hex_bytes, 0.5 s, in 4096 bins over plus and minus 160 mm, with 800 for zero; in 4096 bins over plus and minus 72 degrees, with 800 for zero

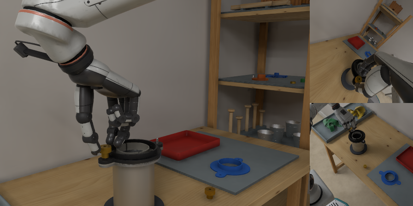R -109 208 655, 1 100 4, 60 -4 80, 34, tips 21 39 176, 34 94 178, 9 94 178, -14 57 93, -31 55 84. Base. Camera 404, 0 18 98, 100 0 0

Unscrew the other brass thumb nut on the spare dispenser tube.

8057FA8378037E5A6FD7F801823801809791801800785801800800800800800800800800800
